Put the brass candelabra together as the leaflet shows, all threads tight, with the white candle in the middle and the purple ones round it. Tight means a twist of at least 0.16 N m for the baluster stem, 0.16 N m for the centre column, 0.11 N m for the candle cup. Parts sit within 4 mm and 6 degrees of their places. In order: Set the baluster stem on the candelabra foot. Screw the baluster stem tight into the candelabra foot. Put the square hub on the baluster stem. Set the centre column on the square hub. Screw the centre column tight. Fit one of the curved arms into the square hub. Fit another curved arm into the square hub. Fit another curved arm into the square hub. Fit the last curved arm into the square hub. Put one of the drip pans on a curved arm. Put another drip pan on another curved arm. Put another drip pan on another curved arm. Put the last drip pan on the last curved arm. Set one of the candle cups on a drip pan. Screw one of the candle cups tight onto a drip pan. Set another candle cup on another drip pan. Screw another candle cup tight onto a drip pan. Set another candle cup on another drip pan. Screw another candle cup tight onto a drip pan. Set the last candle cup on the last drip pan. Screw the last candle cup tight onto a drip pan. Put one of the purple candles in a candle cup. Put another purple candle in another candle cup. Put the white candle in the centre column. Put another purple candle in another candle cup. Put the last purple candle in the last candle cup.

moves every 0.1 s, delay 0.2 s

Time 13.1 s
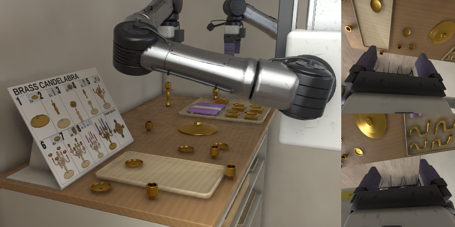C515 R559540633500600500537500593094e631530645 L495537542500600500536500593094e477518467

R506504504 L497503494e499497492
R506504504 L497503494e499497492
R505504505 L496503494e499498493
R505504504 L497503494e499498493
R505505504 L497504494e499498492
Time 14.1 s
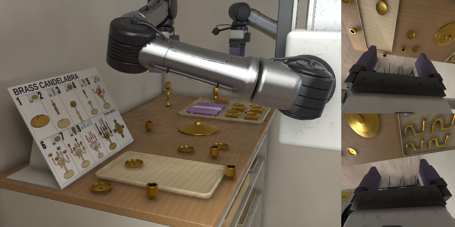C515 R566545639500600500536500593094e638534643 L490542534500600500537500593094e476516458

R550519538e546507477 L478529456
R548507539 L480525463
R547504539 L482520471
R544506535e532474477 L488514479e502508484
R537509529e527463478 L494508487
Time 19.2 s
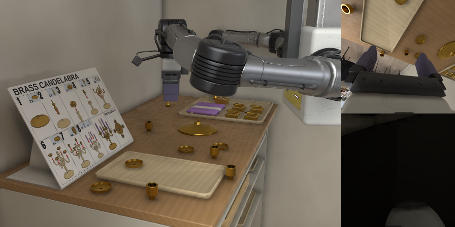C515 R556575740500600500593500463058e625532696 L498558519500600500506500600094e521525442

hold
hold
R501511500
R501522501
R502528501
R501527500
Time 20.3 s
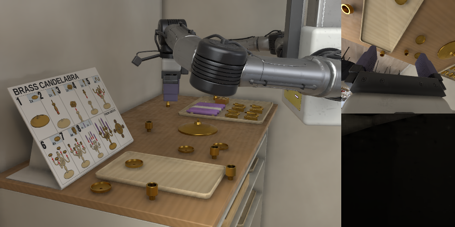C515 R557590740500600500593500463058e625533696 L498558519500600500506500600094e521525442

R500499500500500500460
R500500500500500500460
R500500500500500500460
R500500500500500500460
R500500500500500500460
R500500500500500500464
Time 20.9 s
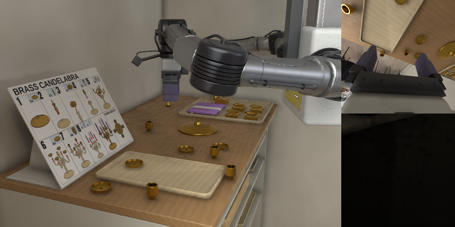C515 R557590740500600500593500463043e625533696 L498558519500600500506500600094e521525442

hold
hold
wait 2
R499484497500498500500e503503500
R498469493500493500500
R495464482500480501500
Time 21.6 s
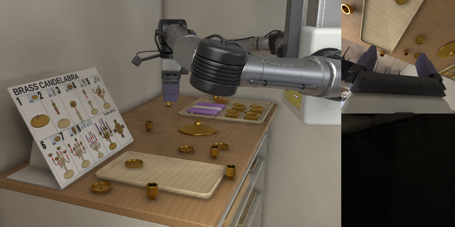C515 R557590740501600500593500464035e625533696 L498558519500600500506500600094e521525442

R492470472500467500500
R491480468500460500500
R492488470499458500500
R493492472499457500500
R493493473500457500500
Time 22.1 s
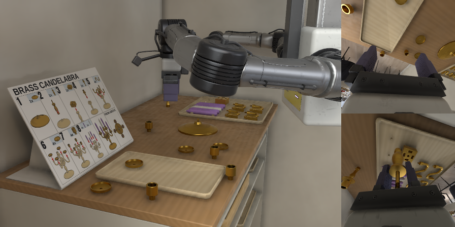C515 R554576728500600501599500512035e628532695 L498558519500600500506500600094e521525442

R493494473500457500500
R493494473500457500500
R493495473500457500500e500502500
R493495472500457500500e497504501
R492496472500457500500
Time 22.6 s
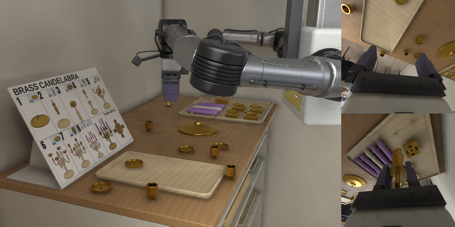C515 R550573714500600500562500578035e630531695 L498558519500600500506500600094e521525442

R492496472500458500500
R492496472500457500500
R493495472500457500500
R493496472500457500500
R493497472500457500500
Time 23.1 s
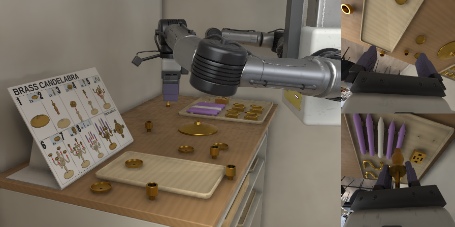C515 R546571699500600500489500599035e628532695 L498558519500600500506500600094e521525442

R492497472499458500500
R492497472499458500500
R492496471500457500500
R493496471500457500500
R493497471500458500500
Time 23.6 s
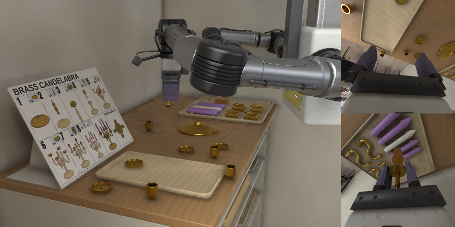C515 R543570684500600500423500564035e623533696 L498558519500600500506500600094e521525442

R493497472500458500500
R492496472500457500500
R492496472500457500500
R492497472500457500500
R493497472499457500500
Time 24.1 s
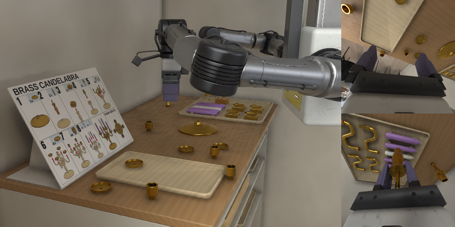C515 R539568669500600500400500491035e615534697 L498558519500600500506500600094e521525442

R493497472499458500500
R493497472500458500500
R493497471500457500500
R492497471500457500500e475502498 Le500500501
R492497472500457500500
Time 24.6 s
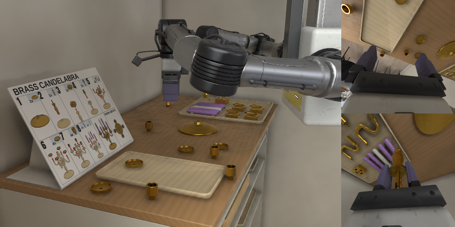C515 R535567654500600500435500424035e604537697 L498558519500600500506500600094e521525442

R492497473500457500500
R493498472499458500500
R493498471499458500500
R493499470500458500500
R491500468500457500500e466504490
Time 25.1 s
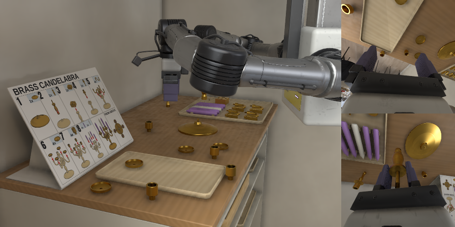C515 R531566639500600500507500400035e590539695 L498558519500600500506500600094e521525442

R489503460500461500500e459504486
R488507453500466500500e453506481
R489517457500479500500
R491525468
R496525483
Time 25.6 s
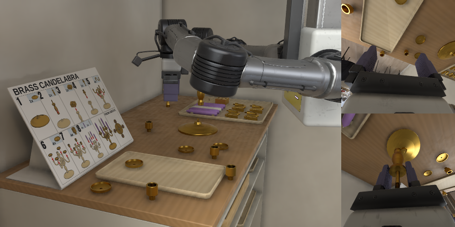C515 R526568619500600500569500427035e570542688 L498558519500600500506500600094e521526442

R500517495500500500500
R500508500
R500503501
hold
hold
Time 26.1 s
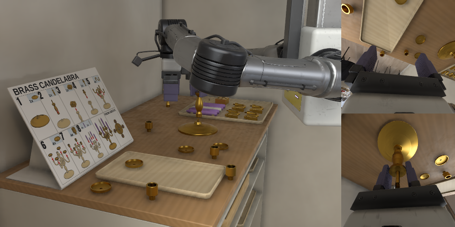C515 R525578613500600500571500429035e562547684 L498558519500600500506500600094e521525442

hold
R498501499
R497504498
R497505498
R499503499
R500502500
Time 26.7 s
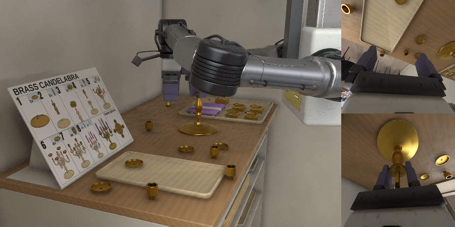C515 R524579612500600500571500429035e562548683 L498558519500600500506500600094e521525442

R500502501
hold
R500500500
hold
hold
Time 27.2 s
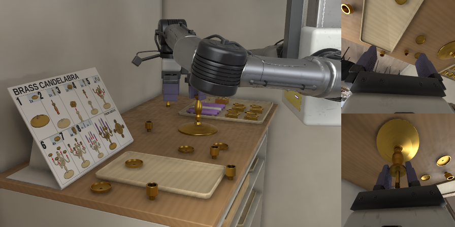C515 R524581612500600500571500429035e562548683 L498558519500600500506500600094e521525442

hold
R500501500
R500503500
R500503500
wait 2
R499502500500524500500
R499502501500548500500
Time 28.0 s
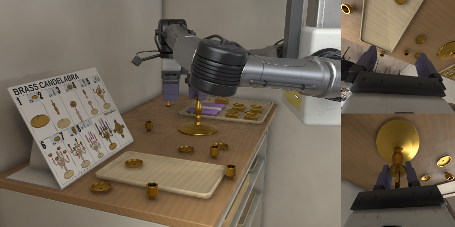C515 R524581612500600500571500429035e562549683 L498558519500600500506500600094e521525442

R499502501500559500500
R500502501500560500500e503499503
R500502501500561500500
R501502501500561500500
R501502500500561500500
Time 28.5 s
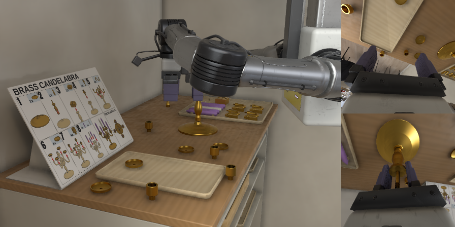C515 R524582613500600500493500400035e562549683 L498558519500600500506500600094e521525442

R501502500500560500500
R501502499500561500500
R501502499500561500500
R501502498500561500500e501499501
R501502498500561500500
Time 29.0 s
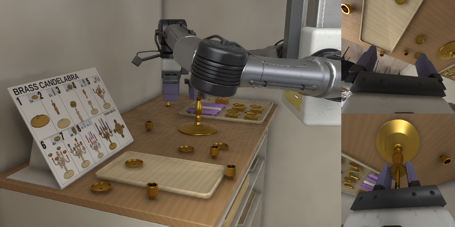C515 R524582614500600500409500460035e564549684 L498558519500600500506500600094e521525442

R501502497500561500500
R500502497500560500500
R500502496500560500500
R499502496500561500500
R499502496500561500500e498500499
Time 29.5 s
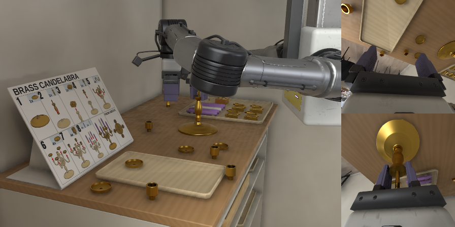C515 R526582614500600500421500561035e564549685 L498558519500600500506500600094e521525442

R498502496500561500500e497499498
R498502497500561500500e498500499
R497502497500560500500
R497502497500561500500
R496502498500561500500
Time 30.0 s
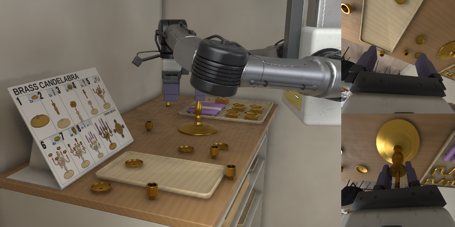C515 R526582613500600500516500599035e564549684 L498559519500600500506500600094e521525442

R496502498500561500500
R496502499500561500500
R496502499500561500500e498500499
R496503500500557500514e498499498
R497503500500537500508
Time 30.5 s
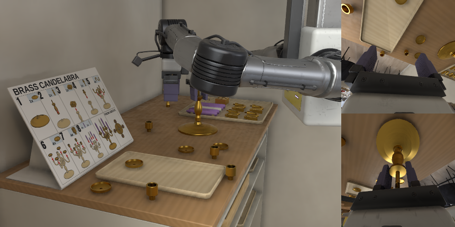C515 R525582612500600500595500532035e563551683 L498558519500600500506500600094e521525442

hold
hold
hold
hold
hold
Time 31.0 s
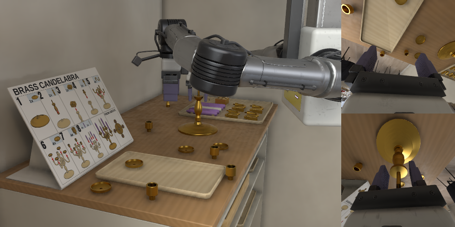C515 R524582612500600500599500489048e562551683 L498558519500600500506500600094e521525442

hold
R501498502500475500500
R502497504500451500500
R502498503500439500500
R501500501500438500500
R500500500500437500500
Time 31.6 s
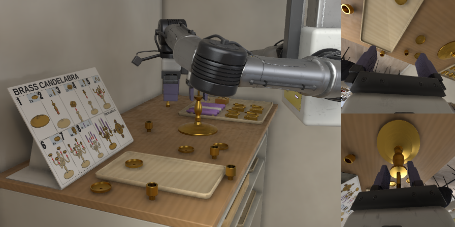C515 R525582613500600500597500522043e563550684 L498558519500600500506500600094e521525442

R500500500500438500500e500496500
R500500500500437500500
R500500500500438500500
R500500500500438500500
R500500500500438500500
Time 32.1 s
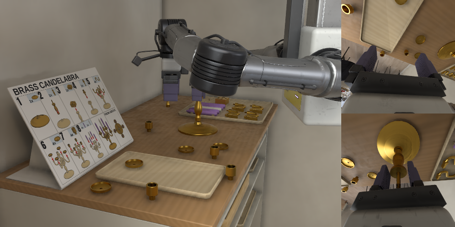C515 R525582613500600500522500598043e563549684 L498558519500600500506500600094e521525442

R500500500500438500500
R500500500500438500500
R500500500500438500500e500496501
R500500500500438500500
R500500500500437500500
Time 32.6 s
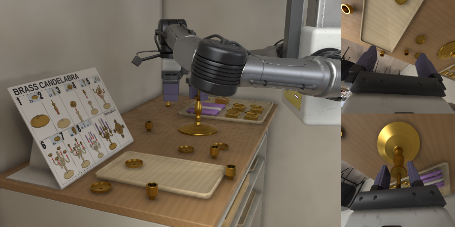C515 R525582613500600500422500562043e563550684 L498558519500600500506500600094e521525442

R500500500500437500500
R500500500500437501500
R500500500500438501500
R500500500500438500500
R500500500500438500500e500497500
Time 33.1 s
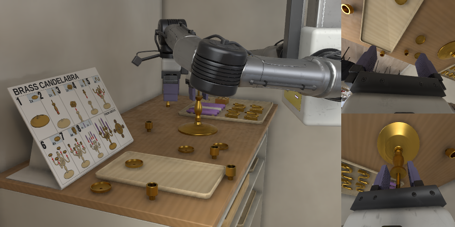C515 R525582613500600500410500456043e563549684 L498558519500600500506500600094e521525442

R500500500500438500500
R500500500500442500487
R500500500500463500500
R500500500500485500500
hold
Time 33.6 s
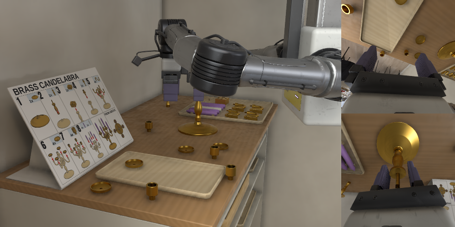C515 R525582613500600500498500400043e563549684 L498558519500600500506500600094e521525442

hold
R500500499
R500500499500504500500
R500500499500525500500
R500500499500548500500
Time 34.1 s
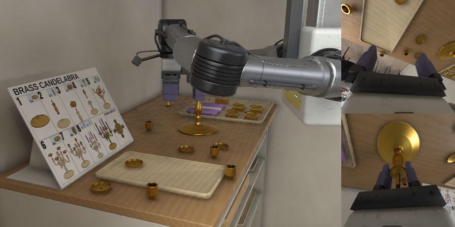C515 R525582613500600500512500401035e563549684 L498558519500600500506500600094e521525442

R500500499500560500500
R500500499500562500500e500497501
R500500499500562500500
R500500499500562500500
R500500499500563500500
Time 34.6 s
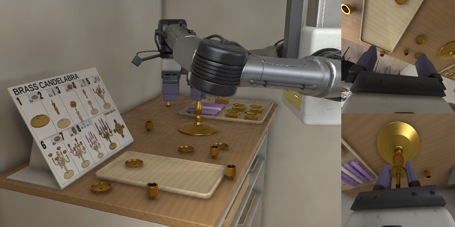C515 R525582613500600500438500422035e563549684 L498558519500600500506500600094e521525442

R500500500500563500500
R500500500500563500500
R500500500500563500500
R500500500500562500500
R501500500500562500500e501498501
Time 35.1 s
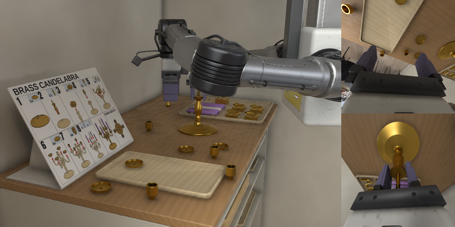C515 R525582613500600500403500523035e563550684 L498558519500600500506500600094e521525442

R501500499500562500500
R501500499500563500500
R501500499500563500500
R501500499500562500500
R501500499500562500500
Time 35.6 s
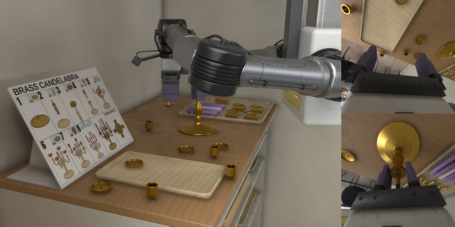C515 R525582613500600500478500598035e563550684 L498558519500600500506500600094e521525442

R501500499500563500500e499498499
R501500499500563500500
R501500499500562500500
R501500499500562500500
R501500499500558500514
